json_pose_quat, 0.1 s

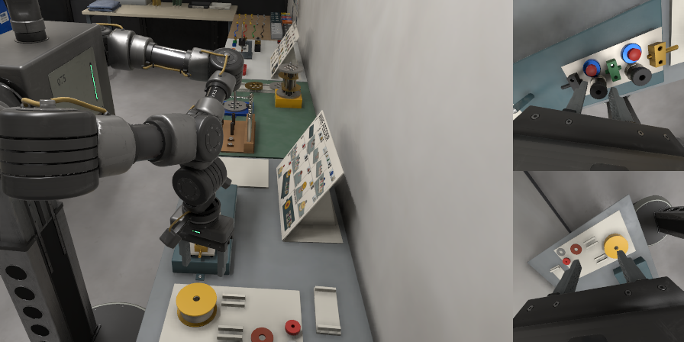R 485 -301 1113, 0 0 -100, -97 24 0, 66. L 402 45 959, 0 0 -100, -50 -86 0, 40. Camera 613 -855 1705, -5 84 -54, 100 8 4
{"right": {"position": [0.485, -0.301, 1.113], "rotation": [0.001, 0.614, -0.789, 0.000], "gripper": 0.066}, "left": {"position": [0.402, 0.045, 0.959], "rotation": [0.000, 0.966, -0.260, 0.000], "gripper": 0.040}}

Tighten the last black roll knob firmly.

{"left": {"position": [0.402, 0.045, 0.958], "rotation": [0.001, 0.965, -0.261, -0.001]}}
